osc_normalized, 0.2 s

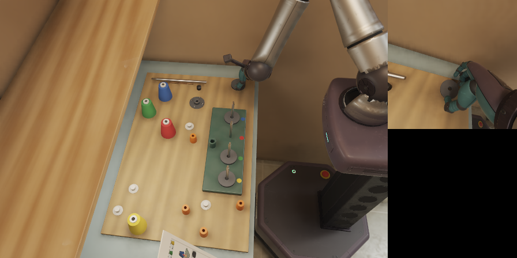R 404 -261 834, 31 -5 -95, -17 -99 -1, 38, tips 15 10 114, 15 83 115, 6 44 74, -10 40 66, -21 39 59. Base. Camera 420 578 1758, 11 -54 -83, -99 -13 -5

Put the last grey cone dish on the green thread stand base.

[0.002, 0.001, -0.002, -0.001, -0.005, -0.005, 0.21, 0.000, 0.000, 0.000, 0.000, 0.000, 0.000, 0.000, 0.000, 0.000, 0.000, 0.000, 0.000, 0.000, 0.000, 0.000, 0.000, 0.000, 0.000]
